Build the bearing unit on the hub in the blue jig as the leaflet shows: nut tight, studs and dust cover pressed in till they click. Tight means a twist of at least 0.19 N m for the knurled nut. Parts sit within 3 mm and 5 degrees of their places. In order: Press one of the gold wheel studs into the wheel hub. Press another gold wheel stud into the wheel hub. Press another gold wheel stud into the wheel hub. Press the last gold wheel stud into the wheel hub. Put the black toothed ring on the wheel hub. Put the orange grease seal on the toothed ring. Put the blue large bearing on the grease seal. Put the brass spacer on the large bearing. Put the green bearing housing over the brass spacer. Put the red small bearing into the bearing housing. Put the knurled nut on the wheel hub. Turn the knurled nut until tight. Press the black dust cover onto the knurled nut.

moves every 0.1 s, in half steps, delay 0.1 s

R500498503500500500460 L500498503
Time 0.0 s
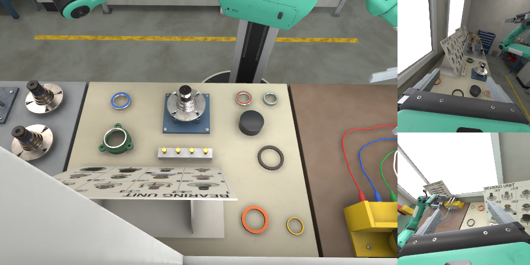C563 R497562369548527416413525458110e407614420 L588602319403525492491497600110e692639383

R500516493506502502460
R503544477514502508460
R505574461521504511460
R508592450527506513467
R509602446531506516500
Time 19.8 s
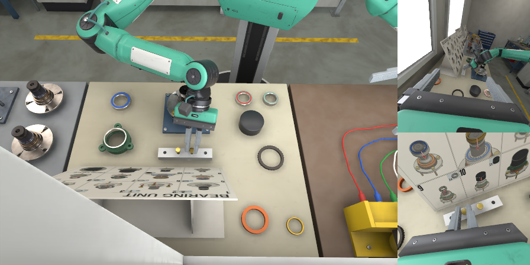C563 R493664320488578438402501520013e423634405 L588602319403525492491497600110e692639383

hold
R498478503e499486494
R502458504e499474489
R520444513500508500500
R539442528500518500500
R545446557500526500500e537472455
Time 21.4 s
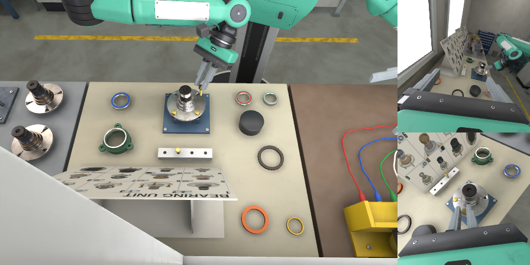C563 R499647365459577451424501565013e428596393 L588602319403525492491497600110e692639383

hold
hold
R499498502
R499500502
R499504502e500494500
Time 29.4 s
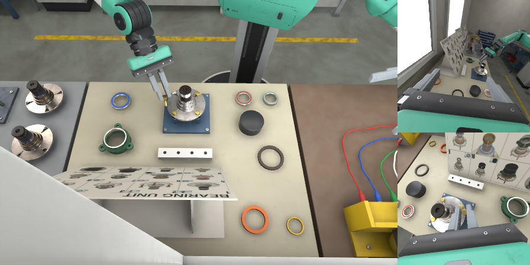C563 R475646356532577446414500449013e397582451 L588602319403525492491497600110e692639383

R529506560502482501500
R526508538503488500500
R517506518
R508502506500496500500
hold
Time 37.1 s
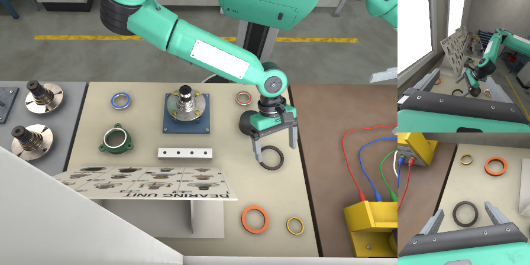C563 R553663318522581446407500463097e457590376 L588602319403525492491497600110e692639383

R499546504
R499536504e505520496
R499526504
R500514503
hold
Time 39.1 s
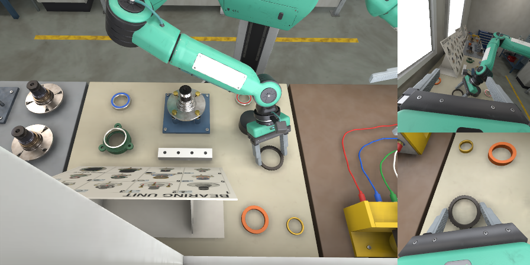C563 R553673319522581445407500463075e457597376 L588602318403525492491497600110e692638383

R430436545500504500500e435452536
R422436549500504500500e425452546
R420438549500504500500e421454553
R417442552e424458560
R417444552500504500500e425460566
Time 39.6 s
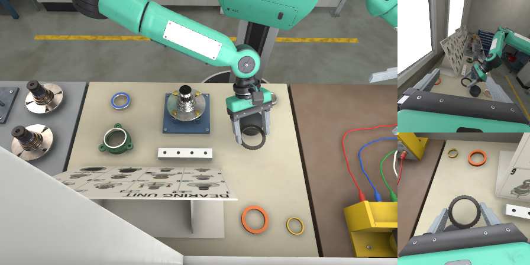C563 R537659328520580444406500466075e439585386 L588602319403524492491497600110e692639383

R415446551e424462573
R414448553502504501500e425468578
R413452554502504501500e427474585
R413454554500504500500e428478594
R413458554500504500500e432484599
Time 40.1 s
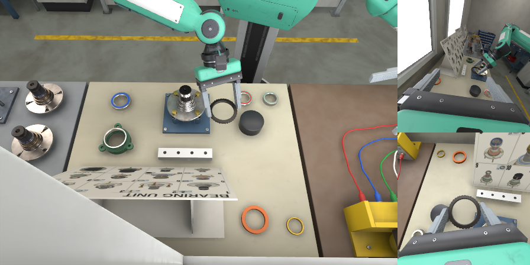C563 R514644343518581444405500469075e419576406 L588602319403524492491497600110e692639383

R411464553500504500500e438492604
R418476551501504498500e445502601
R429490544
R450508529502502501500
R471520518
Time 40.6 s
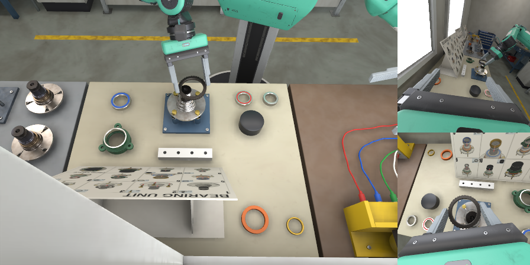C563 R493637356517581443404501472075e404575432 L588602319403525492491497600110e692639383

R488518509
R496506505500502500500
hold
hold
hold
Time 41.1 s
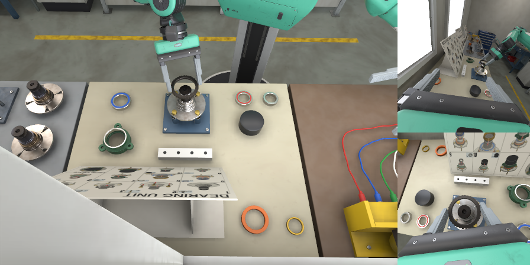C563 R489640358516581444404500473075e402577436 L588602319403525492491497600110e692639383

hold
R500528503
R500556503e498532483
R500568503e500536480
R499564504e501534483
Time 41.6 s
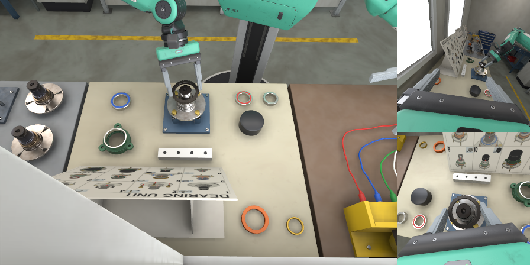C563 R489647358516581444404500473075e401581434 L588602319403525492491497600110e692639383

R501550506
R499534504
R499524502
R499520502
R500512503
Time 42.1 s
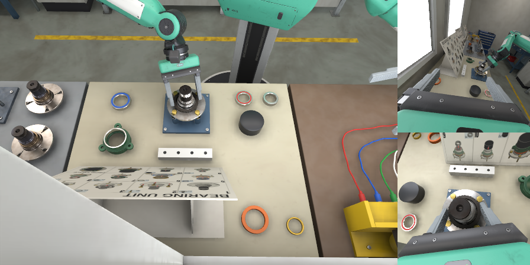C563 R489659358516581443404500473075e401588431 L588602319403525492491497600110e692639383

hold
hold
R499500502500500500514
R499500502500500500511
hold
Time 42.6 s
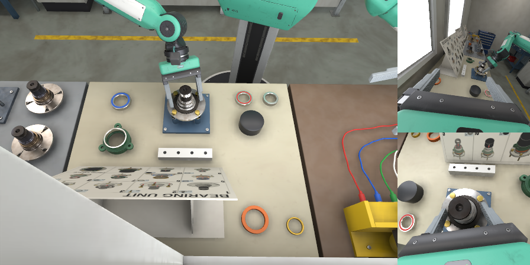C563 R489660358515581443404499473089e401589431 L588602319403525492491497600110e692639383

hold
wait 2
R499472502
R503444500e502462507
R516422492e512446494
R532416482500502500500e523442473
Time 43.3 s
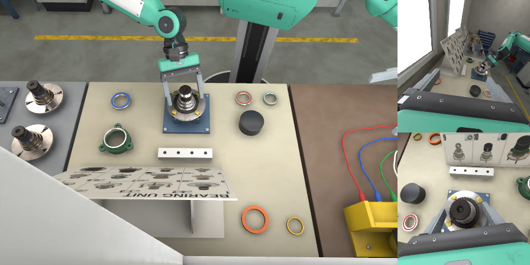C563 R489656358516581443404500473086e401586432 L588602319403525492491497600110e692639383

R549430459500504500500e539450442
R561452436500506500500e554460416
R568476424e566474404
R569488419500504500500e569484407
R566498420498504499500e568496414
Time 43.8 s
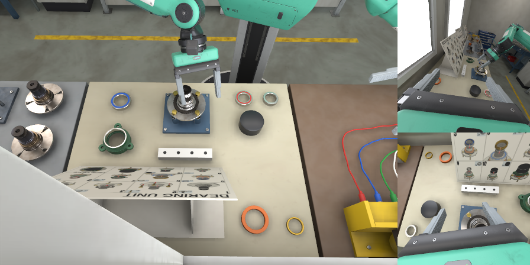C563 R500640347514581443403500476086e413574416 L588602319403525492491497600110e692639383

R564504420498506499500e570506418
R560510418e571512424
R560516415498504499500e573516428
R557520415498504499500e574522433
R556522414497504500500e576524437
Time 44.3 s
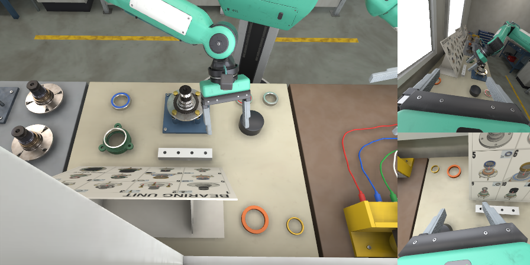C563 R519641323512581443402500480086e431574395 L588602319403525492491497600110e692638383

R553524415497504500500
R550528412497504500500
R545532411498506499500
R541534410
R537538410497504500500
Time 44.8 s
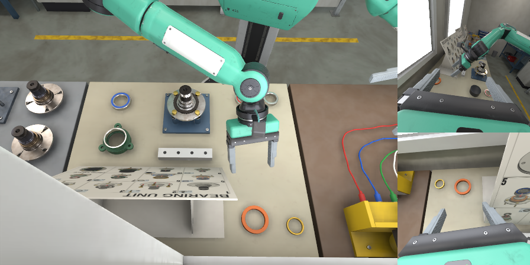C563 R532647302510581442401500483086e451582380 L588602319403525492491497600110e692638383

R527540412499504502500e577542468
R511540420497504500500
R497536432497504500500
R482530451
R477520470
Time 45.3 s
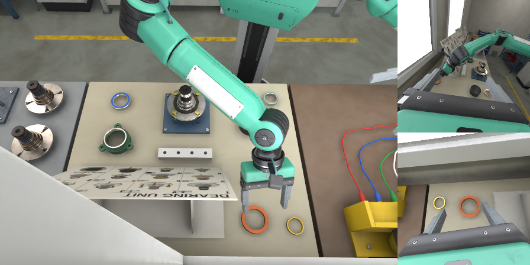C563 R540659278507581442401500488086e469593372 L589602318403525492491497600110e692638383

R480510487
hold
hold
hold
hold
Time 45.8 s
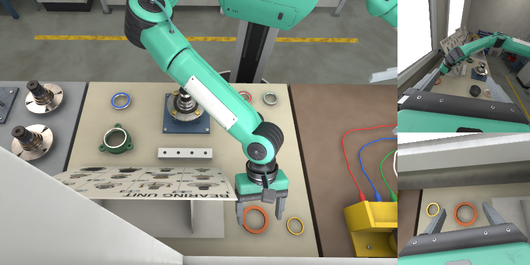C563 R537661274507581442401500488086e470596372 L588602319403525492491497600110e692638383

R499522504500502500506
R502544507
R504550505
R500540503
R499532504
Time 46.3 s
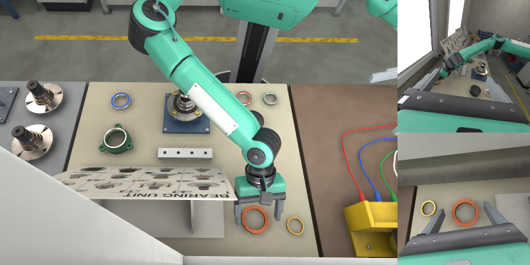C563 R537670274507581442401500489092e471600371 L588602318403525492491497600110e692638383

R498522503
hold
hold
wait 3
R499498504
hold
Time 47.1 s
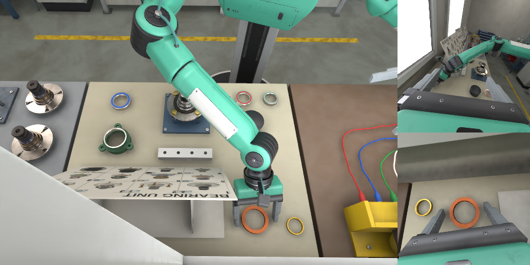C563 R537674274507581442401500489092e471603371 L588602319403525492491497600110e692638383

hold
hold
R498496503500500500468
hold
hold
R498498503
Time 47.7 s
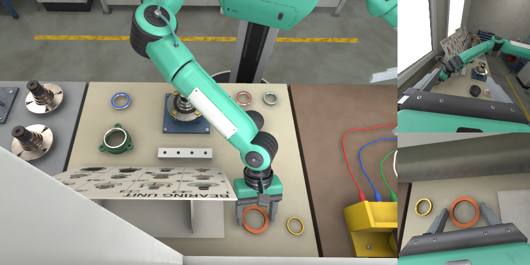C563 R537674274507581442401500489070e471603371 L588602319403525492491497600110e692638383

hold
hold
R499498502
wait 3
R509480522500498500500
R516460542500496500500
R505444566500496500500
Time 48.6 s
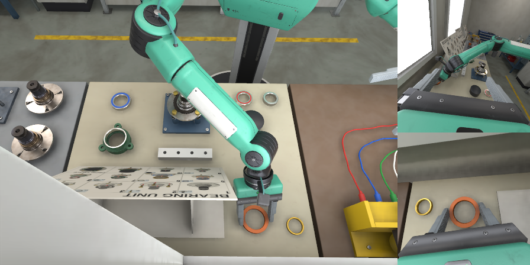C563 R538673275507581442401500488070e470602372 L588602318403525492491497600110e692638383

R490438583500494500500e443442519
R472442592500494500500e428442528
R464446593501494498500e427450532
R457450593501494498500e421454540
R452454589501494498500
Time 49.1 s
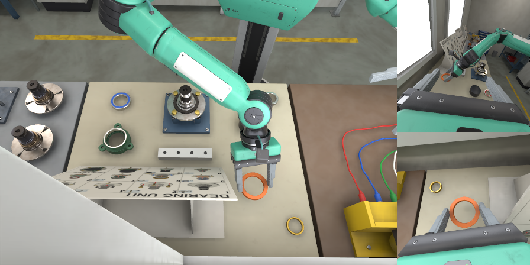C563 R536660293509580441401500484070e454588378 L588602319403524492491497600110e692639383

R449456589502494501500
R446456590502494501500
R445458589500494500500
R440460588501494498500e427470565
R439462587503494500500e428470571
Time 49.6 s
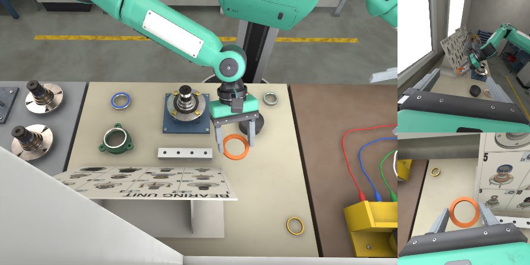C563 R522647318513580442402500478070e434579391 L588602319403524492491497600110e692639383

R439464587502494501500e430476575
R438468588500494500500e431484581
R433470587500494500500e431488591
R432472586500494500500e430494598
R432480582503494500500e436502600
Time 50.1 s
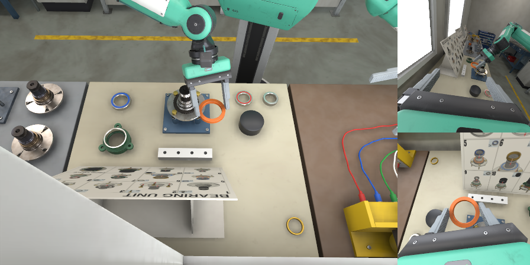C563 R508640338516580443404500473070e416573412 L588602319403524492491497600110e692639383

R437488573503494500500e444508596
R444500560500496500500e454516586
R457510540500496500500
R469518521
R483514509
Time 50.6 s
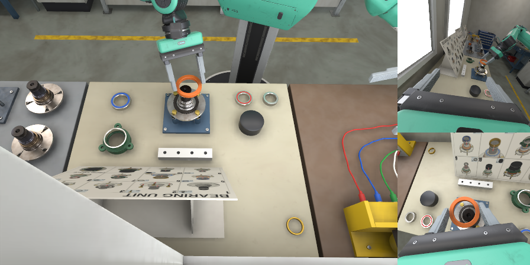C563 R492637356519580444405500469070e402575435 L588602319403525492491497600110e692639383

hold
hold
hold
hold
R500524503
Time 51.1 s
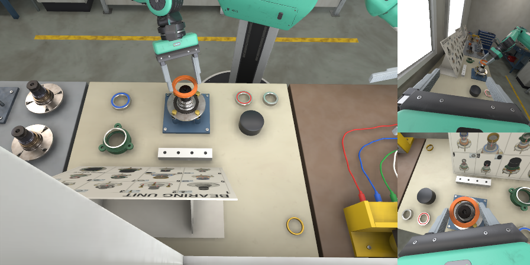C563 R489639358519581444405500468070e401577438 L588602319403525492491497600110e692639383

R500550503
R502564504e500530480
R500558503
R499544504
R499532504
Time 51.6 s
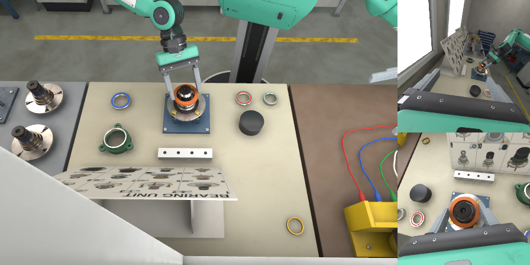C563 R489649358519581444405500468070e401583434 L588602319403525492491497600110e692639383

R498522503
R499520502
R499514504
hold
hold
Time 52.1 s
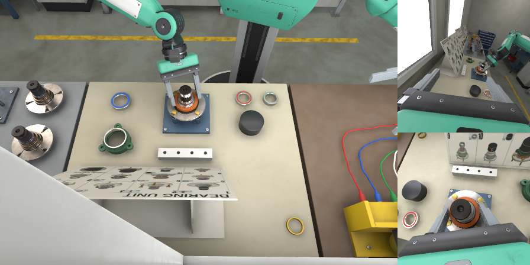C563 R489657358519581444405500468070e401587433 L588602319403525492491497600110e692639383

R499498502500500500500
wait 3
R500498503500500500514
R500498503500500500511
hold
hold
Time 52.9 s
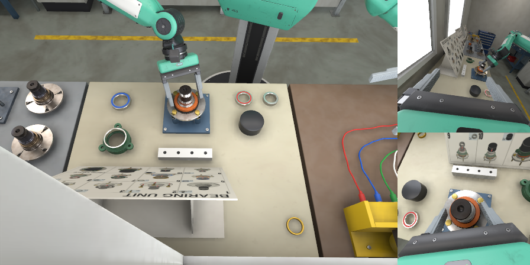C563 R489657358519581444405500468081e401587433 L588602319403525492491497600110e692639383

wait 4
R499500502
hold
R500500503
hold
hold
R499476502500500500507
R496450502500502500500
R486424505500512500500e499458522
R471414508501522498500e496452535
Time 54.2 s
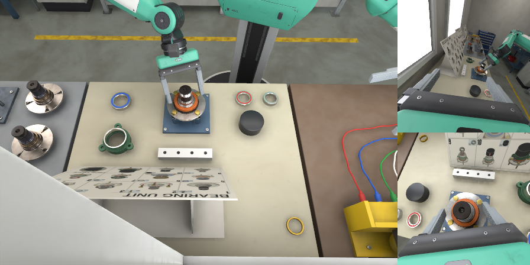C563 R489651358518581444405500469088e401585434 L588602319403525492491497600110e692639383

R445424516501530498500e491464554
R420446522502534501500
R402470526502536501500
R397490527503534500500
R394508527503536500500e481528581
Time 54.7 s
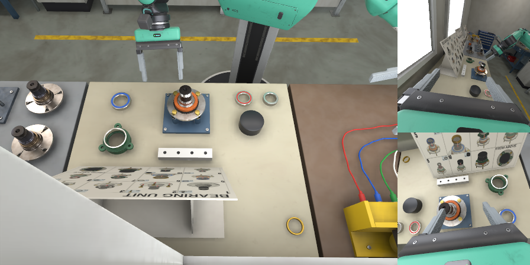C563 R471636363502581442400501497088e397579449 L588602319403524492491497600110e692639383

R397520527502536501500e487526573
R401532525502536501500
R405542523502534501500
R411556518502536501500
R422564513502534501500
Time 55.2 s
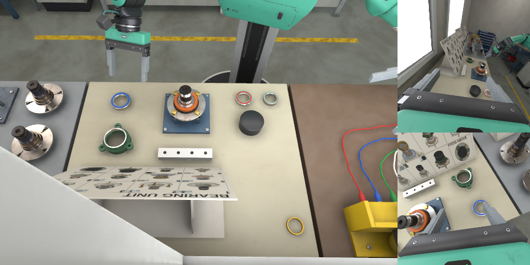C563 R445644369485582445404501528088e394588469 L588602319403525492491497600110e692639383

R441568508502530501500
R459562504502526501500e498508486
R479552501502520501500
R490536497500514500500
R497520500500508500500
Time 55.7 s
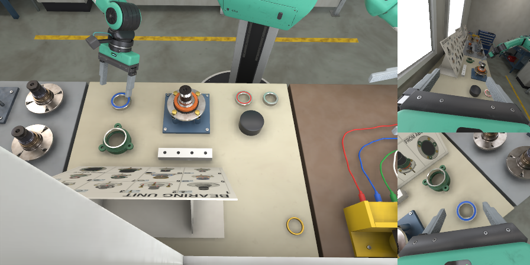C563 R433659369473583451413500549088e393593469 L588602319403525492491497600110e692639383

hold
hold
hold
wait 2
R498522499
R497544498
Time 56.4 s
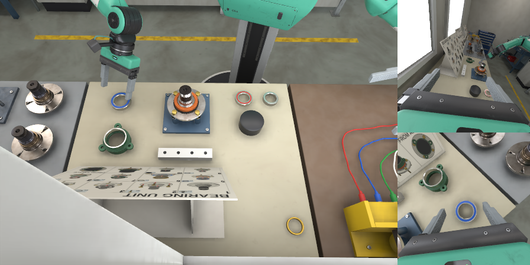C563 R432661369471583452414500552088e393593468 L588602319403525492491497600110e692639383

R496552499
R497544500
R500532503
R500522503
R500512503e501496488
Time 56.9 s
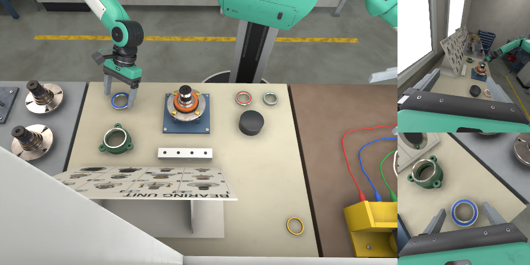C563 R432672368471583452415500552088e393597464 L588602319403525492491497600110e692639383

Re502494491
hold
hold
R502494501500500500468
hold
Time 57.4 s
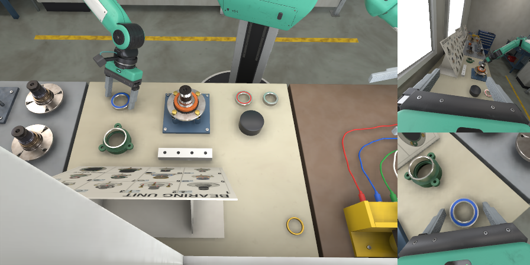C563 R432674368471583452414500552088e393596464 L588602319403525492491497600110e692639382

hold
R500498503
hold
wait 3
R514474498500498500500
R531450496500496500500
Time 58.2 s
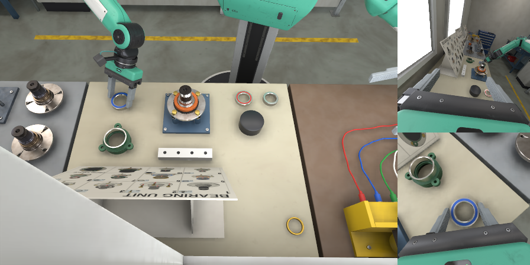C563 R432674369471583452414500552066e393596464 L588602319403525492491497600110e692639383

R552432492499494502500
R569426489499492502500
R577426486500492500500e512458439
R579428485500492500500e517450432
R582432485500492500500
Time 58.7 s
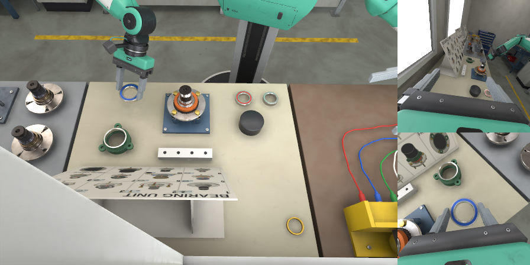C563 R444660366473583451412500548066e394590455 L588602319403525492491497600110e692639383

R584436486500492500500
R585436484500492500500
R587440486500492500500e537450422
R588446484500492500500e544448420
R589454485500492500500e548454421
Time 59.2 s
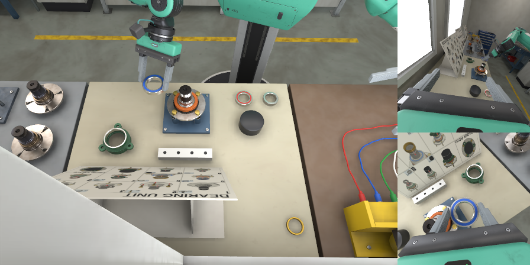C563 R468642362477583449409500541066e402578436 L588602319403525492491497600110e692639383

R583472488500492500500e548468424
R571490489498494499500e544482433
R544510491498496499500e528498453
R521524499
R506518502500498500500
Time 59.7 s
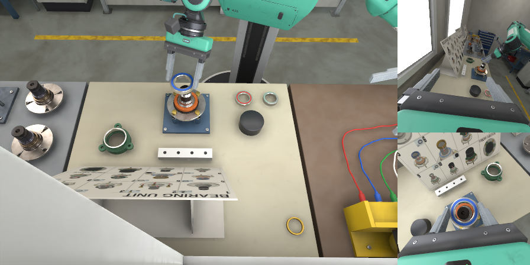C563 R487636358480583448407500536066e413570418 L588602318403525492491497600110e692639383

hold
hold
hold
R499520504
R499544504
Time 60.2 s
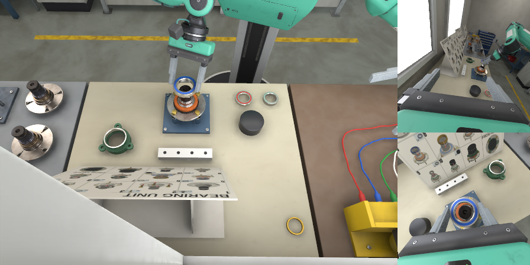C563 R488639358480583448406500535066e414571416 L588602319403525492491497600110e692639383

R499554504
R499546504e501526486
R499534504e503516490
R499526504
R499518502
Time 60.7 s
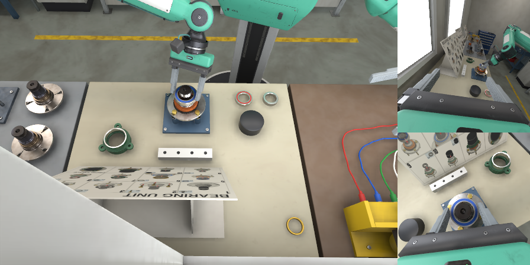C563 R488651358480583448406499535066e414578412 L588602318403525492491497600110e692639383

R499518502
hold
R499502504
hold
hold
R499500502500500500514
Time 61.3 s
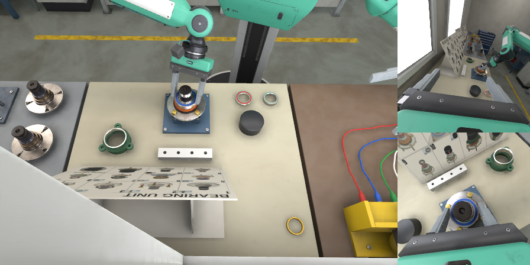C563 R488654358480583447406500535066e414581411 L588602319403525492491497600110e692639383

R499500502500500500511
hold
hold
hold
hold
R499472504
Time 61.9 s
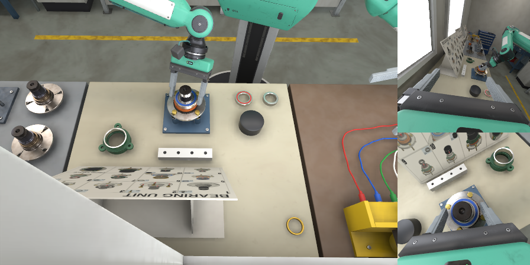C563 R488654358480583447406500535077e414581411 L588602319403525492491497600110e692639383

R500446500500498500500
R507426480498494499500e505456514
R520424457497488500500e514454501
R538442434497484500500e528468476
R554468420497484500500e541488453
